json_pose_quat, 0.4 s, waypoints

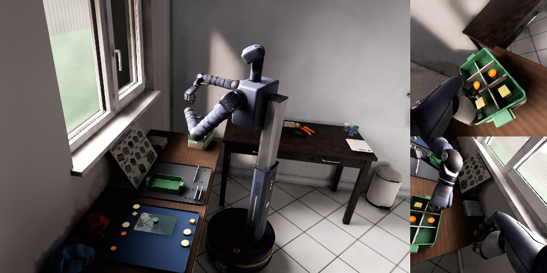R 681 -166 289, 0 0 -100, 22 98 0, 14, tips 15 32 125, 21 61 125, 4 61 126, -12 62 122, -28 63 109. L 526 -24 111, -4 13 -99, -30 95 14, 10, tips 16 -29 124, 15 -63 125, 6 -45 63, -10 -43 56, -22 -41 51. Base. Camera -734 1555 1119, 53 -72 -45, -79 -61 5
{"right": {"position": [0.681, -0.166, 0.289], "rotation": [0.001, -0.111, -0.994, -0.001], "gripper": 0.014, "thumb": [0.015, 0.032, 0.125], "index": [0.021, 0.061, 0.125], "middle": [0.004, 0.061, 0.126], "ring": [-0.012, 0.062, 0.122], "little": [-0.028, 0.063, 0.109]}, "left": {"position": [0.526, -0.024, 0.111], "rotation": [0.009, 0.151, -0.986, -0.068], "gripper": 0.010, "thumb": [0.016, -0.029, 0.124], "index": [0.015, -0.063, 0.125], "middle": [0.006, -0.045, 0.063], "ring": [-0.010, -0.043, 0.056], "little": [-0.022, -0.041, 0.051]}, "base": [0.000, 0.000, 0.000]}

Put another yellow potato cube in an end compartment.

{"right": {"gripper": 0.013, "thumb": [0.015, 0.033, 0.124], "ring": [-0.012, 0.061, 0.122]}, "left": {"position": [0.526, -0.025, 0.105], "rotation": [0.008, 0.151, -0.986, -0.067], "gripper": 0.000, "thumb": [0.016, -0.035, 0.123], "index": [0.016, -0.056, 0.123]}}
